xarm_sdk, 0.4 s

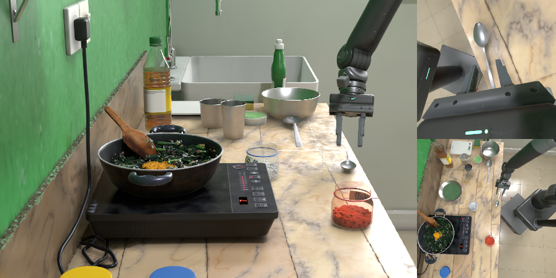R 337 234 49, -29 41 -87, 82 58 0, 42. Camera -666 1654 559, 70 -65 -28, -68 -73 -1
arm.set_servo_cartesian([336.6, 234.4, 48.8, 179.9, -30.1, 125.2])
arm.set_gripper_position(321)

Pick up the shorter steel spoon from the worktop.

arm.set_servo_cartesian([336.6, 234.6, 36.8, 179.9, -30.0, 125.3])
